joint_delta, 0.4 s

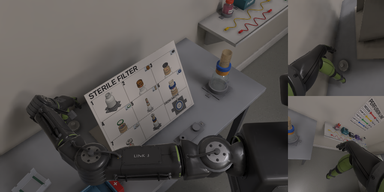R joints 103 51 -67 94 -97 91 -152, 519 -243 1112, 0 0 -100, 97 25 0, 96, tips 15 -12 123, 21 106 124, 4 106 125, -13 107 122, -28 104 102. L joints 105 94 -110 57 127 -67 -66, 355 678 862, 2 -1 -100, -94 35 -2, 96, tips 15 12 123, 24 -106 124, 6 -106 126, -10 -40 71, -21 -39 62. Torso joints 330. Base. Camera -332 417 1792, 64 -2 -76, -4 -100 0

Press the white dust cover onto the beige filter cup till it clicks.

L475493467487551531463482t500487501i500514501m500515499r500499495l500500498
